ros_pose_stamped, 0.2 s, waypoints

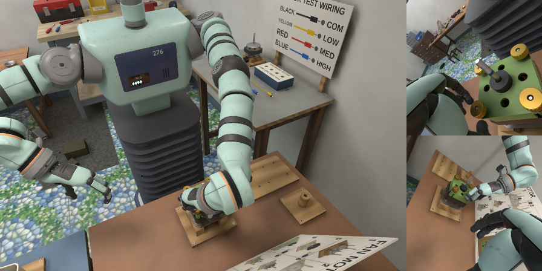R 423 -253 212, 0 0 -100, 51 86 0, 65, tips 12 1 104, 20 78 105, 5 79 105. L 512 -41 113, 0 0 -100, 83 55 0, 17, tips 15 -19 91, 14 -61 91, 6 -36 57. Base. Camera 833 -146 664, -69 30 -66, 43 90 -5
right_pose: {position: {x: 0.4229, y: -0.2535, z: 0.2119}, orientation: {x: -0.262, y: -0.965, z: 0.000, w: 0.001}}
right_gripper: {position: 0.0647}
right_thumb: {thumb_x: 0.0122, thumb_y: 0.0011, thumb_z: 0.1039}
right_index: {index_x: 0.0202, index_y: 0.0783, index_z: 0.1053}
right_middle: {middle_x: 0.0050, middle_y: 0.0785, middle_z: 0.1049}
left_pose: {position: {x: 0.5122, y: -0.0407, z: 0.1125}, orientation: {x: 0.472, y: 0.882, z: 0.000, w: 0.002}}
left_gripper: {position: 0.0173}
left_thumb: {thumb_x: 0.0150, thumb_y: -0.0188, thumb_z: 0.0907}
left_index: {index_x: 0.0137, index_y: -0.0611, index_z: 0.0914}
left_middle: {middle_x: 0.0055, middle_y: -0.0365, middle_z: 0.0574}
base: {forward: 0.0000, left: 0.0000, turn_left: 0.000}

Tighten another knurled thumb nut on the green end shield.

right_pose: {position: {x: 0.4227, y: -0.2533, z: 0.2120}, orientation: {x: -0.262, y: -0.965, z: 0.000, w: 0.001}}
right_gripper: {position: 0.0648}
right_thumb: {thumb_x: 0.0122, thumb_y: 0.0010, thumb_z: 0.1039}
right_index: {index_x: 0.0202, index_y: 0.0788, index_z: 0.1053}
right_middle: {middle_x: 0.0050, middle_y: 0.0784, middle_z: 0.1049}
left_pose: {position: {x: 0.5126, y: -0.0401, z: 0.1198}, orientation: {x: 0.472, y: 0.882, z: 0.000, w: 0.002}}
left_gripper: {position: 0.0177}
left_thumb: {thumb_x: 0.0140, thumb_y: -0.0184, thumb_z: 0.0907}
left_index: {index_x: 0.0135, index_y: -0.0610, index_z: 0.0917}
left_middle: {middle_x: 0.0055, middle_y: -0.0366, middle_z: 0.0611}
base: {forward: 0.0000, left: -0.0001, turn_left: -0.001}
